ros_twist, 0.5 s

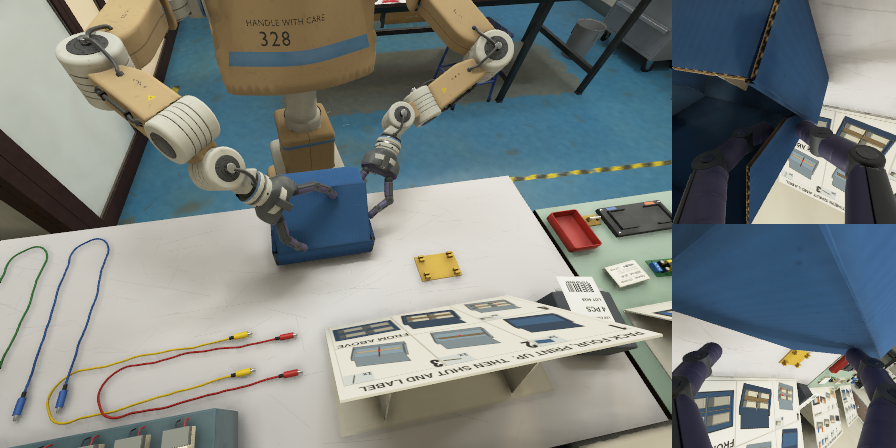R 509 -74 132, 5 63 -78, -56 66 50, 113, tips 0 -65 146, 0 65 147. L 480 49 86, 69 -56 -45, 46 83 -31, 19, tips 0 18 145, 0 -17 147. Base. Camera 866 -139 659, -53 16 -83, 28 96 1

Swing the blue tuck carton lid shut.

right_twist: {linear: {x: 0.000, y: 0.000, z: 0.000}, angular: {x: 0.00, y: 0.00, z: 0.00}}
right_gripper: {position: 0.112}
right_thumb: {thumb_x: 0.000, thumb_y: 0.000, thumb_z: 0.000}
right_index: {index_x: 0.000, index_y: 0.000, index_z: 0.000}
left_twist: {linear: {x: -0.096, y: 0.004, z: 0.013}, angular: {x: -0.12, y: 0.19, z: 0.03}}
left_gripper: {position: 0.018}
left_thumb: {thumb_x: 0.000, thumb_y: -0.007, thumb_z: 0.000}
left_index: {index_x: 0.000, index_y: 0.000, index_z: 0.000}
cmd_vel: {linear: {x: 0.000, y: 0.000}, angular: {z: 0.000}}
